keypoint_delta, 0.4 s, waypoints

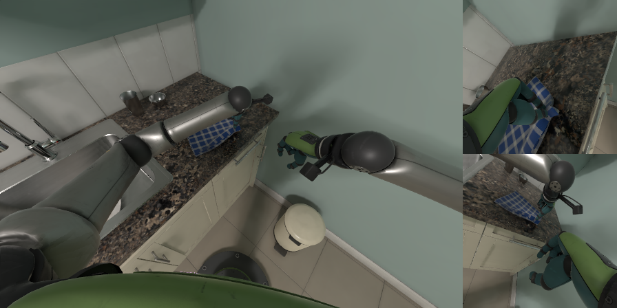R 166 408 286, -7 99 13, -46 -14 87, 18, tips 15 23 125, 15 70 126, 6 43 75, -10 40 66, -21 39 59. L 13 479 518, -1 100 0, 22 1 -98, 0, tips 16 -39 126, 17 -53 126, 7 -45 62, -10 -43 56, -22 -42 51. Camera 533, 0 80 60, 100 0 0

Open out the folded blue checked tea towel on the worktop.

Rt500500500i500500500m500500500r500500500l500500500 L509522483t501476491i503521491m500500500r500500500l500500500
